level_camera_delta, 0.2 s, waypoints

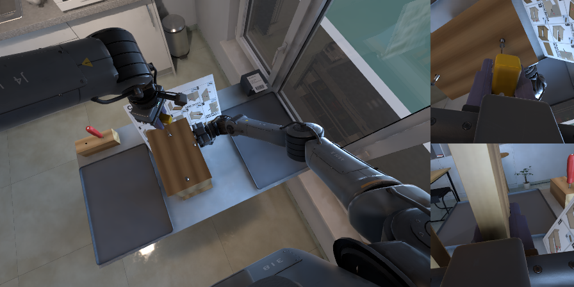R -149 742 258, -91 0 -40, -40 0 91, 20. L -167 511 251, 0 100 0, 27 0 96, 26. Base. Camera 963, 0 94 33, 100 0 0

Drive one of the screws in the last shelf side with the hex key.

R500500499500499499480 L501500500499448500474 B500500500
